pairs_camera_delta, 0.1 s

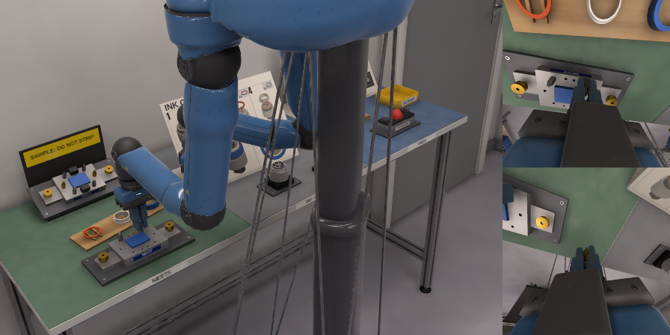R -143 59 1624, 5 87 50, 36 -48 80, 10. L -302 152 1591, 5 87 50, 78 -35 52, 10. Base. Camera 968, -5 -87 -50

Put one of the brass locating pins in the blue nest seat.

R: position x=+0 y=+0 z=+0 grip=-10 | L: position x=+0 y=+7 z=+4 grip=+15 | base forward=+0 left=+0 turn_left=+0.0
